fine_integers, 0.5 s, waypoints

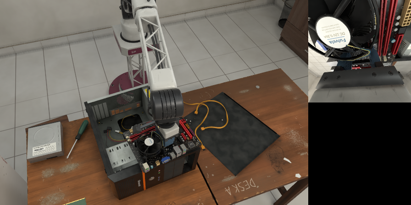R 1197 -195 237, 0 0 -100, -99 -15 0, 45. Camera 1664 -393 1034, -61 21 -76, 32 95 0
119680,-19454,23679,-23832,20467,47,4478

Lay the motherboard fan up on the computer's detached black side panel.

119599,-1419,24427,-24719,19410,-131,3475
